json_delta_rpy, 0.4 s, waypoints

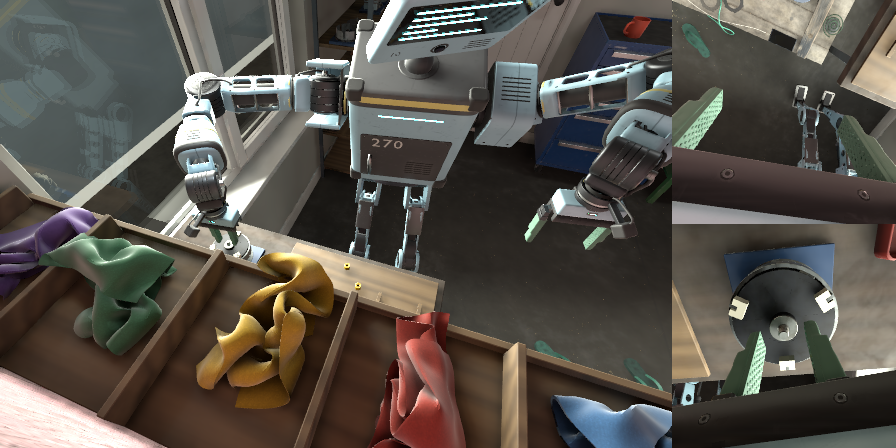R 430 -470 939, -1 -1 -100, -2 -100 1, 38. L 432 340 1122, 0 0 -100, 0 -100 0, 110. Base. Camera 940 -54 1685, -63 -12 -76, -18 98 -1

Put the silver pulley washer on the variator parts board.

{"right": {"position": {"x": -0.6, "y": 0.1, "z": -13.8}}, "base": {"forward": -0.1, "left": 0.1, "turn_left": 0.0}}
